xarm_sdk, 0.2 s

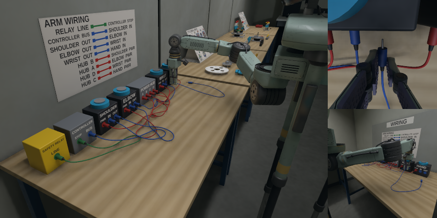R 763 -234 63, -1 0 -100, 1 -100 0, 12. Base. Camera 202 959 547, 42 -78 -46, -88 -47 0
arm.set_servo_cartesian([762.9, -233.6, 62.8, -179.8, 0.3, 0.7])
arm.set_gripper_position(87)
base.move(0.0, 0.0, 0.0)

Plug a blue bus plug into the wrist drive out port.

arm.set_servo_cartesian([770.5, -232.9, 57.8, -179.9, -0.1, 0.8])
arm.set_gripper_position(0)
base.move(-0.1, -0.1, 0.0)
